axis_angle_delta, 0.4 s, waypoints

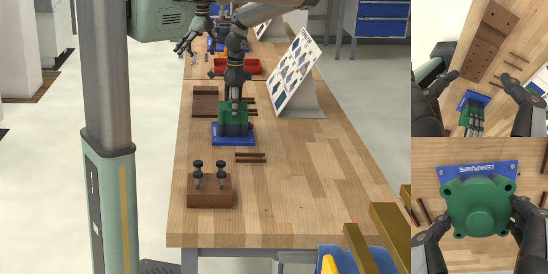R 353 -15 110, 1 1 -100, 50 86 2, 90, tips 0 -54 146, 23 49 147, 0 54 147, -23 48 147. L 416 322 218, 0 0 -100, 99 -15 0, 69, tips 0 44 145, 23 -102 129, 0 -42 147, -23 -102 129. Base. Camera -657 -1524 806, 47 78 -41, 86 -51 1

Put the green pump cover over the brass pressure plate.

right position: 0.1 0.0 0.2; gripper: 7.3; thumb: 0.0 4.1 -0.7; index: 0.0 -2.3 -0.2; middle: 0.0 -2.4 -0.1; ring: 0.0 -2.2 -0.2
left position: 0.0 0.0 0.0; rotation: 0.99 -0.11 -0.07 0.1; gripper: 7.0; thumb: 0.0 0.0 -0.1; index: 0.0 0.0 0.0; middle: 0.0 0.0 0.0; ring: 0.0 0.0 -0.1
base: 0.0 0.0 0.0
